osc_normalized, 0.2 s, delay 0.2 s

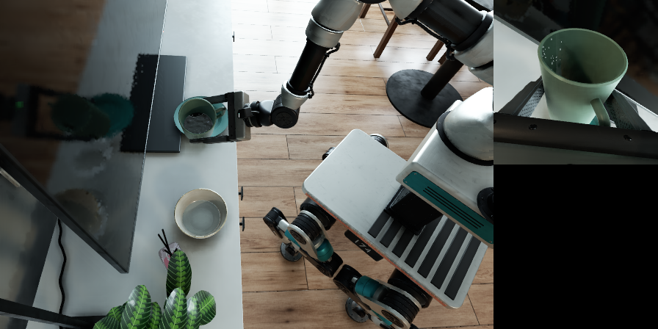R 600 324 141, 75 49 -45, 66 -59 46, 97. Camera 157 693 851, 29 -44 -85, -74 -67 10

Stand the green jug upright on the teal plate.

[0.132, -0.144, -0.015, 0.140, 0.134, -0.057, -0.36]
